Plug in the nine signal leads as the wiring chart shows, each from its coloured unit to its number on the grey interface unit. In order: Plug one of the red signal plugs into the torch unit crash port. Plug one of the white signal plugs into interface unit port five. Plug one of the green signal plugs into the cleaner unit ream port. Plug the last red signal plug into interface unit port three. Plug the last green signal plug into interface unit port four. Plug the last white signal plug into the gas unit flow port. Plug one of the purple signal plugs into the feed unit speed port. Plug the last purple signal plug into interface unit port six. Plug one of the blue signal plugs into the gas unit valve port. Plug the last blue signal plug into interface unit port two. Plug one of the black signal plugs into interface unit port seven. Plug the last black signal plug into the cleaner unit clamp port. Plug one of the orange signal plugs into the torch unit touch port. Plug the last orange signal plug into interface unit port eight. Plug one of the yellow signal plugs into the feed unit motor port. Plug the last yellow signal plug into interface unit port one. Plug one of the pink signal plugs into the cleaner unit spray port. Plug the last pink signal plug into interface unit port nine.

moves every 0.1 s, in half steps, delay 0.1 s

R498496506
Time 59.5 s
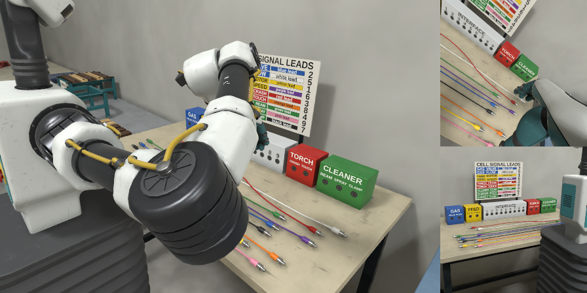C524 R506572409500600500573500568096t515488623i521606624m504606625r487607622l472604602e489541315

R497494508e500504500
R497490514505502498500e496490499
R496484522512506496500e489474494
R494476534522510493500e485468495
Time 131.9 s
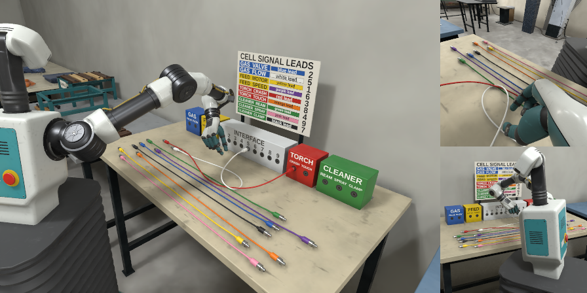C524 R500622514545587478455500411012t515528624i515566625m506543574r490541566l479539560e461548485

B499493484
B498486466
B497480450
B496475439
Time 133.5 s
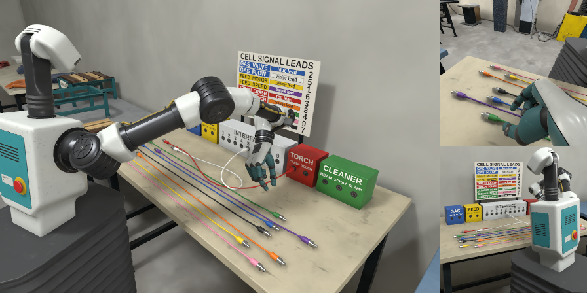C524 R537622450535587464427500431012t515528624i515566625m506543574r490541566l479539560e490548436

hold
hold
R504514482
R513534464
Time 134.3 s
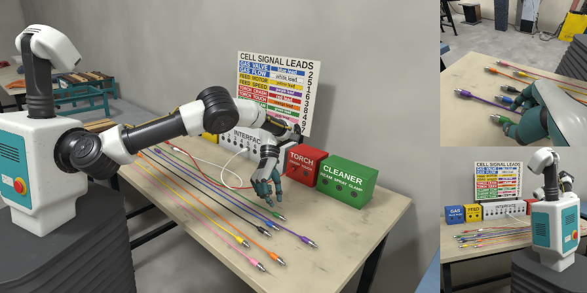C524 R541634441535587464428500431012t515528624i515566625m506543574r490541566l479539560e493555431

R498532493
R499526497
R498518499
R498514499
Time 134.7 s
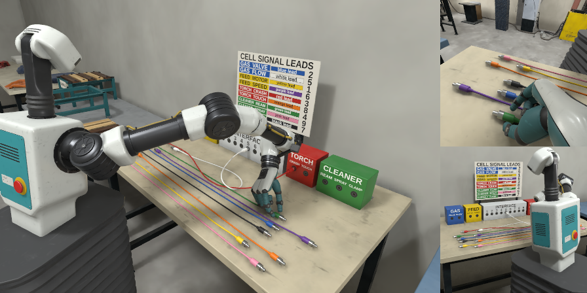C524 R542640440535586464428500431012t515528624i515566625m506543574r490541566l479539560e494558433

R498506499
hold
hold
Rt499504500i500495500
hold
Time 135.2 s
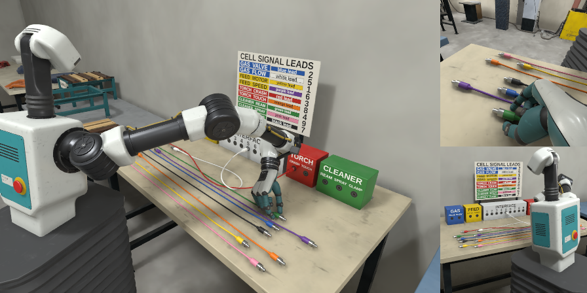C524 R542641440535586464428501431012t516529624i515566625m506543574r490541566l479539560e494559433

Rt499505500i500495500
Rt499505500i500494500
Rt499505500
Rt499506500i501494500
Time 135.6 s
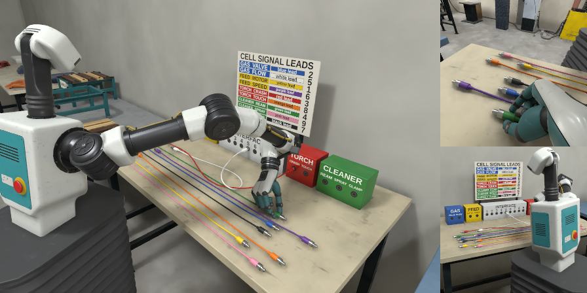C524 R542641440535586464428501431005t516532625i515561626m506543574r490541566l479539560e494559433

Rt499506498i501494498
Rt500514495i502487495m500500498r500500498l500500498
Rt501521491i504480491m500500497r500500497
R495498496t501522491i504480491l501500497
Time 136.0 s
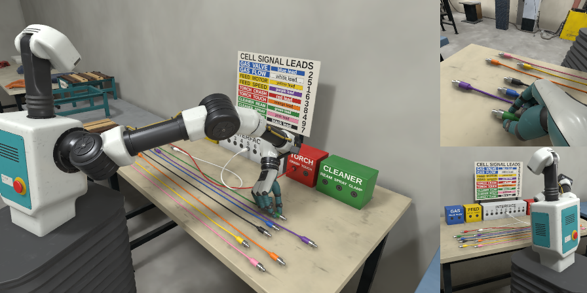C524 R542641440535586464428501431003t516533625i516558625m506544573r490540565l479539559e494559433

R494496498t501523491i503479491m500500497r500500497
R494494498t501522492m500500497r500500497l501501497
Rt502522492m500500497
Rt503516495i498485494m500500497r500500497l500500498
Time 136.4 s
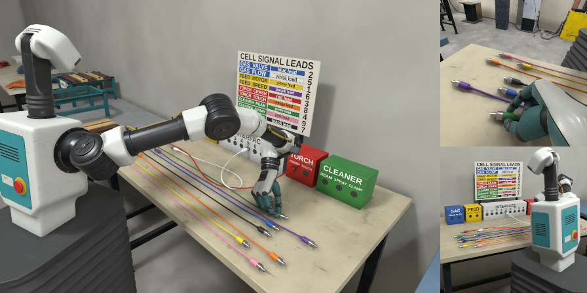C524 R542641440535587464428500431002t514534624i520558625m506544569r491540561l479540555e494558433

Rt504510497i497491497m500500497l500500498
Rt505510497m500500497r499500497l500500498
Rm500500497l500501498
Rt502511497r499501498
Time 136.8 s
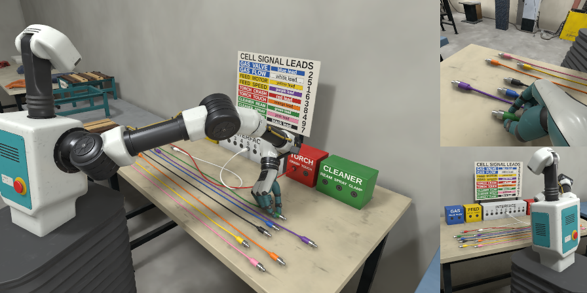C524 R542641440535587464428500431003t517534624i516559626m506544566r490540558l479540553e494559433

R498494499m500501498l500501499
R498478499
R496458501t500511497r500501499l500501499
R496440501
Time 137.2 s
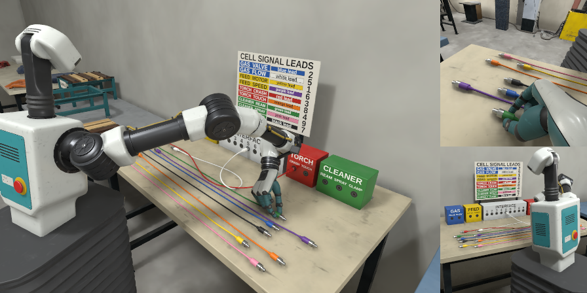C524 R542639440535587464428500431004t517534625i516559626m506545563r490541557l478541552e494557432

R496430499
R510430497504490499500r500502499
R524438498509474499500i502489496
R544454501513456500500i502490497
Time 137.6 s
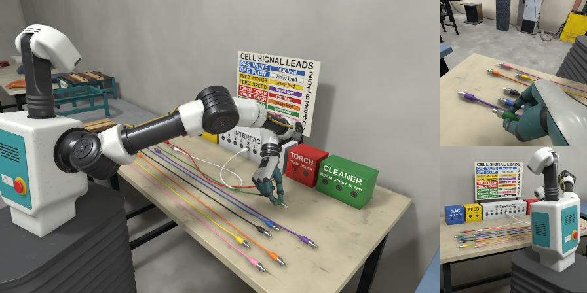C524 R543626440537587468431502427004t517534625i516559626m506545563r490543556l478542551e492550426

R559470507515440501500
R564484512513432500500t501512496i502489496
R562488518511430498500t501514495i502487495
R557486525508428496500t501516494i502484494
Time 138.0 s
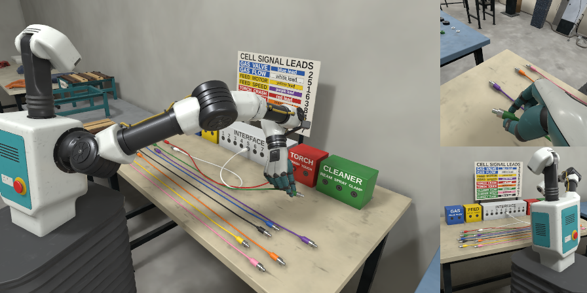C524 R556621443544590494467510406003t517534625i516559626m506545563r490543556l478542551e491547419

R551486529506428496500t501518494i502482494
R545486533500428494500t502520493i503480492
R540488536496426492500t502522492i504479491
R534488540493428489500i504479491
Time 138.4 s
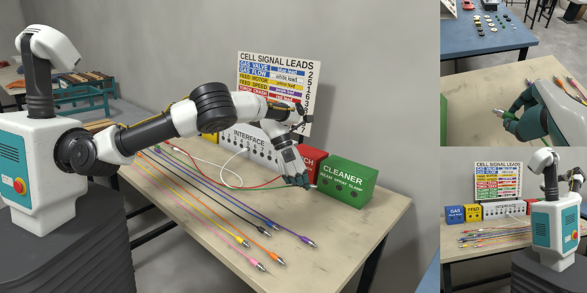C524 R567619450543588518517512402003t517534624i516558626m506545563r490543556l478542551e491547411

R530488541493430489500
R524492540492436487500
R517496536490444486500
R508498524493464489500
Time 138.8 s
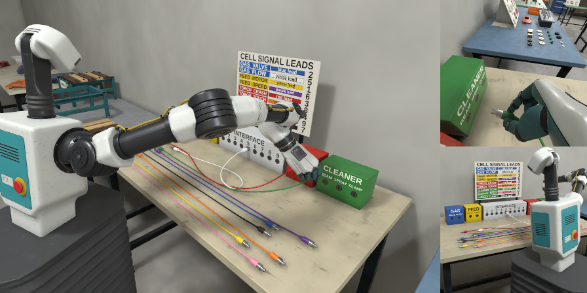C524 R573618459537587533561504421002t517534624i519558626m506545563r490543556l478542551e491549406

hold
Rt502520493i501480492
Rt501514496i499487495m500501499
Rt501510497i498490496
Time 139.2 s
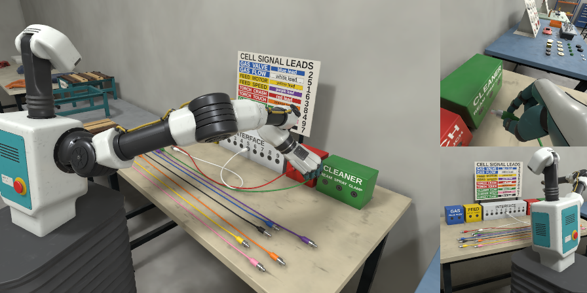C524 R574618461536586535569500428002t517535624i521558626m506545563r490543556l478542551e491550405

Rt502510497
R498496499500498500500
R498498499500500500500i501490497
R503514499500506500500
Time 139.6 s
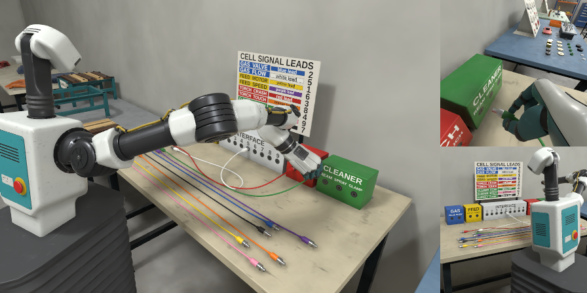C524 R574618461536586535569500428004t518534625i516559626m506546562r490543556l478542551e491550405

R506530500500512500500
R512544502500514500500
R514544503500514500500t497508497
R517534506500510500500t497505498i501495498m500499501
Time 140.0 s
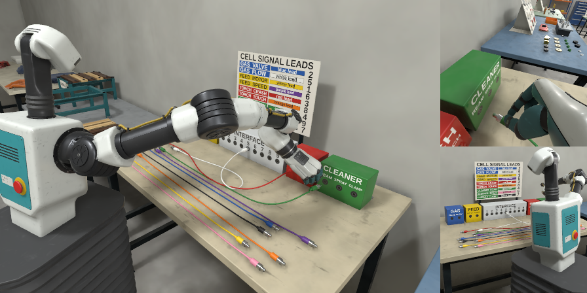C524 R576626462539587532563500423000t519541623i517552624m506546562r490543556l478542551e492550415

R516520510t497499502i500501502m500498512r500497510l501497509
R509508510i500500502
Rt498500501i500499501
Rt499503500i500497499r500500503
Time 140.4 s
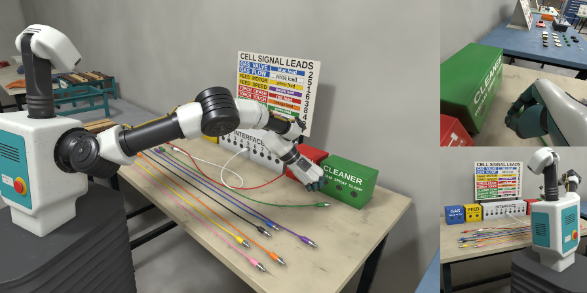C524 R580630464540587531561500421000t516539625i517554626m506543573r490540564l479539559e493551421

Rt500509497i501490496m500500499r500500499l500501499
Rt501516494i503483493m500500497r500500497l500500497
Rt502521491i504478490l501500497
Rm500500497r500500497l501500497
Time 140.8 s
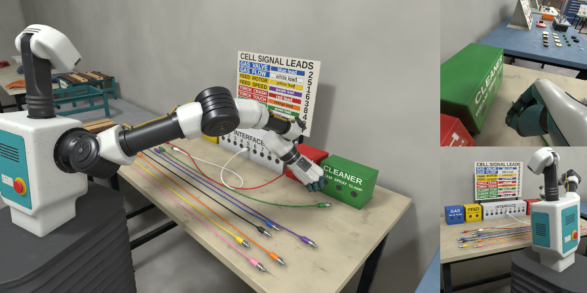C524 R580630464540587531561500421000t515542624i517551625m506543572r490540564l479539558e493551421

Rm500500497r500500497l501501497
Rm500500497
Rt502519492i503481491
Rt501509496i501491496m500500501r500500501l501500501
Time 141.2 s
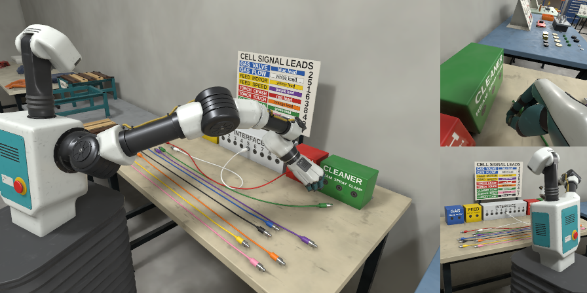C524 R580630464540587531561500421000t515542624i517551625m506544568r490540560l479540555e493551421

Rt501494499i499507499m500500504r500500502l501499502
Rt500486500i498515500m500500506r500498503l501498503
Rt500486501i498515501r500499503l500500502
Rl500500502
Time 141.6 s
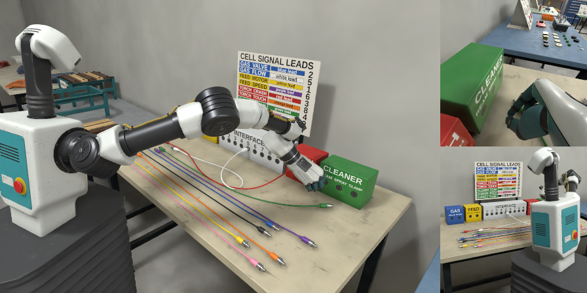C524 R580630464540587531561500421003t515534623i516559625m506543573r490539563l480538557e493551421

hold
Rr500501501l500500502
Rr500501501
Rr500501501
hold
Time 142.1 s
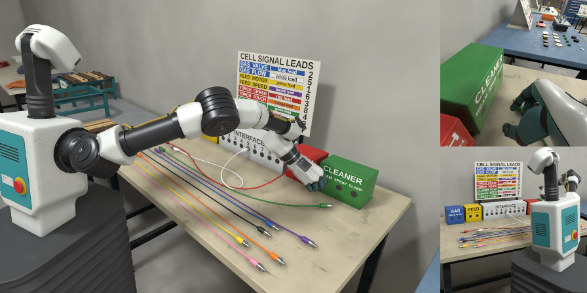C524 R580630464540587531561500421014t515527625i515566626m506544574r490540566l479539560e493551421

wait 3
R495490496
R490478492
R482464485
R474454478
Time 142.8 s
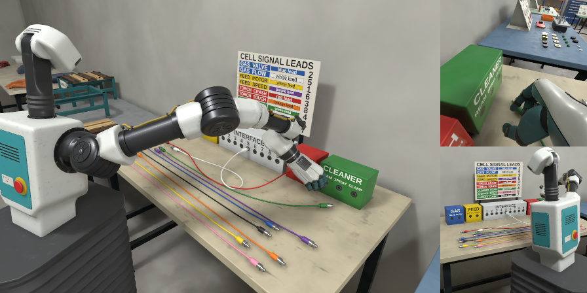C524 R578627462540587531561500421014t515527625i515566626m506544574r490540566l479539560e493550417

R468452471
R468458471500502500500
R472470477
R483484488500500500500
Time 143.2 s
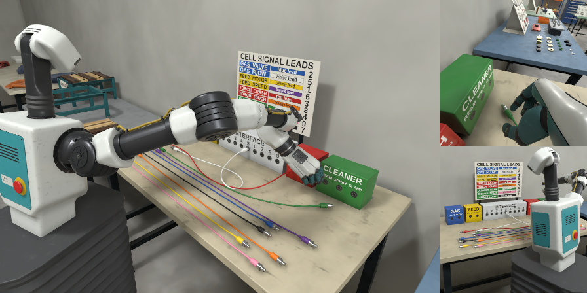C524 R573619457540586531560500420014t515527625i515566626m506544574r490540566l479539560e491550404

hold
hold
hold
hold
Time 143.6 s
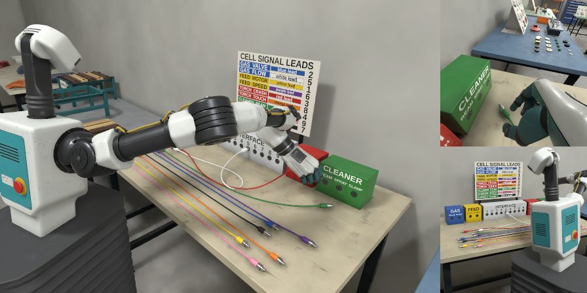C524 R572619457540587531561500421014t515527625i515566626m506544574r490540566l479539560e491551403

hold
hold
R496494499
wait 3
B501502500
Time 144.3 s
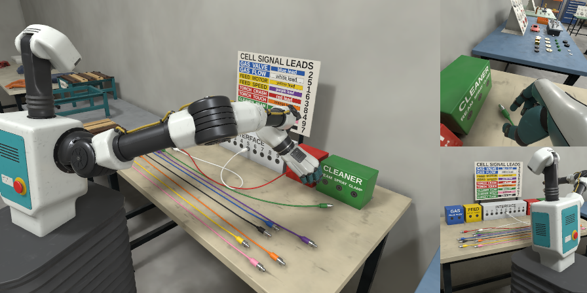C524 R572619457540587531561500421014t515527625i515566626m506544574r490540566l479539560e491551403

B505511500
B510525499
B515537499
B516540499
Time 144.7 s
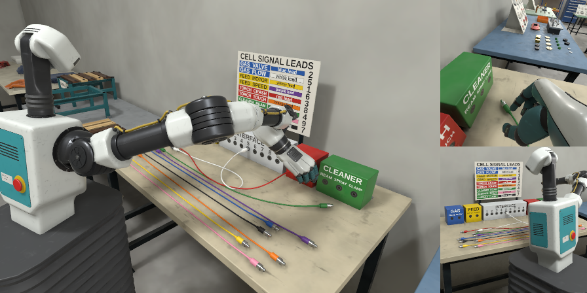C524 R566619463540586531561501420014t515527625i515566626m506544574r490540566l479539560e485550410

B514533500
B508519500
hold
hold
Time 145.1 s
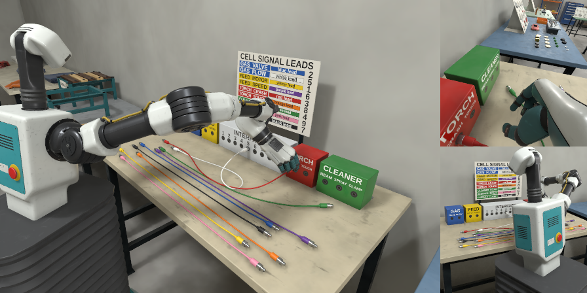C524 R559618472540587530560500420014t515527625i515566626m506544574r490540566l479539560e478551417

hold
hold
hold
hold
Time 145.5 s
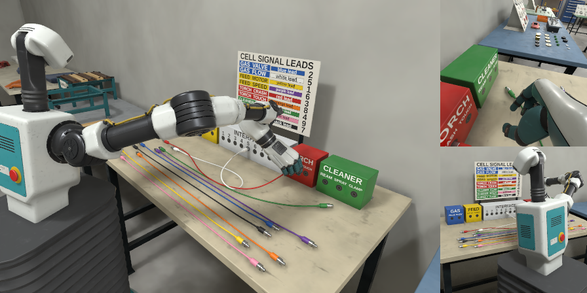C524 R560619471540586531560500420014t515527625i515566626m506544574r490540566l479539560e479551417

hold
hold
R477500494505522504500
R454502492509546510500
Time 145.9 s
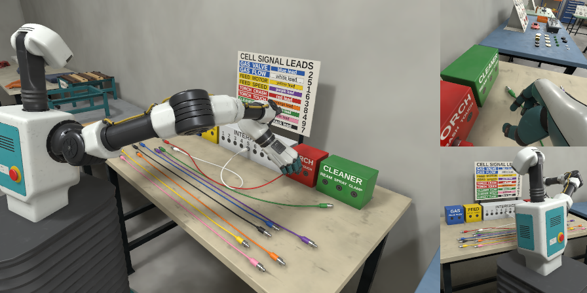C524 R558619470540587530556502417014t515527625i515566626m506544574r490540566l479539560e478550418

R434504493509564512500
R425506494507568509500
R416506497502572507500
R411506500498572506500
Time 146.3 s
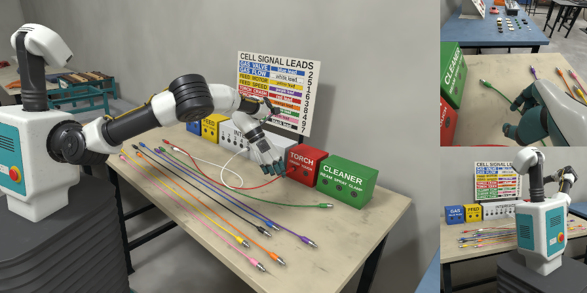C524 R544621469546588514513509401014t515527625i515566626m506544574r490540566l479539560e477543430

R407504505495572502500
R404502506490570498500
R410500508488560498500
R423498508488548498500
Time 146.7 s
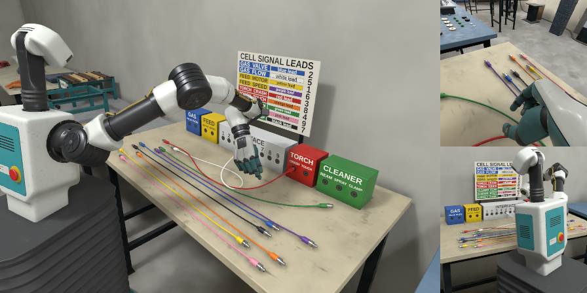C524 R526622469547587487467503406014t515527625i515566626m506544574r490540566l479539560e474541445

R452496504492530499500
R479496499
hold
hold
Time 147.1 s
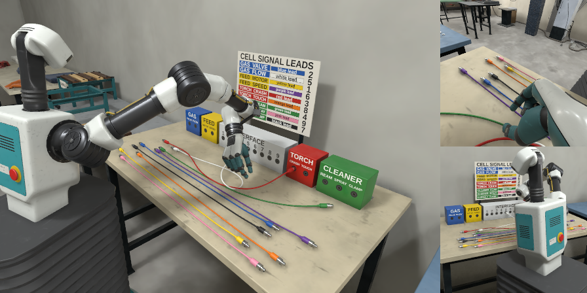C524 R521622469545586477455500411014t515527625i515566626m506544574r490540566l479539560e474541449

hold
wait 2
R497498501
hold
hold
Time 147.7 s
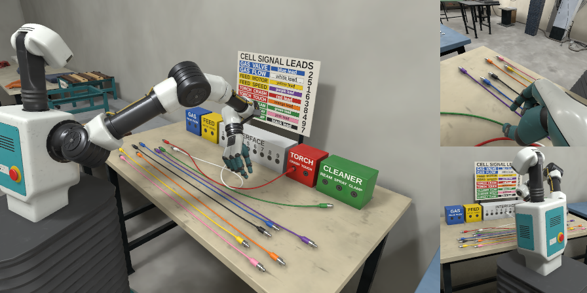C524 R521622470544587477455500411014t515527625i515566626m506544574r490540566l479539560e474541449

hold
R534498495503488499500
R574500489505476498500
R613500477504466499500
R626496469501460498500
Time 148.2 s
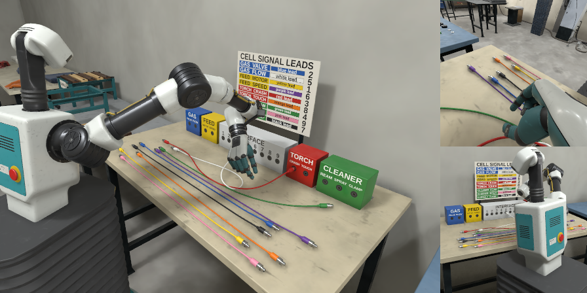C524 R531623469547587484465502407014t515527625i515566626m506544574r490540566l479539560e476544447

R610490466499464497500
R579488469497472497500
R541488481496484499500
R513492492
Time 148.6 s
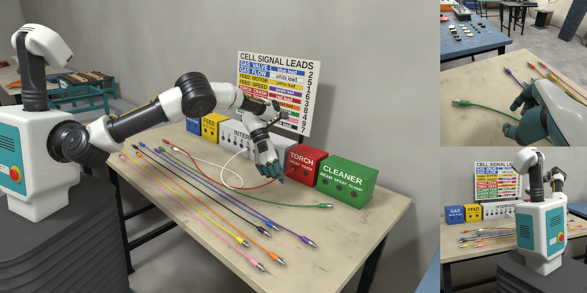C524 R552622463550587494486501401014t515527625i515566626m506544574r490540566l479539560e478548443

hold
hold
B499499501
B496494504
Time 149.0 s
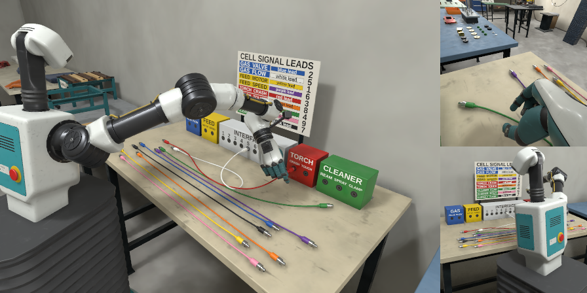C524 R552621463550587494488500401014t515527625i515566626m506544574r490540566l479539560e478548443

B491488508
B486481513
B482475516
R497496497501500498500 B478470520
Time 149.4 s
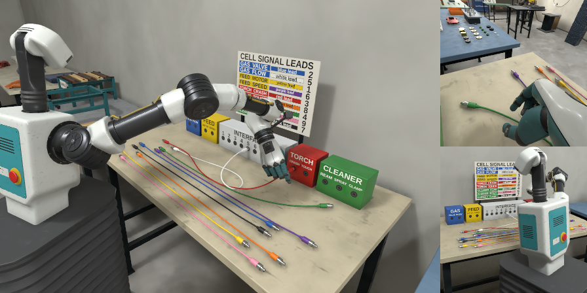C524 R555621462550587495490500400014t515527625i515566626m506544574r490540566l479539560e483548439

R499496497 B476467522
B475464523
B474463524
B474464524
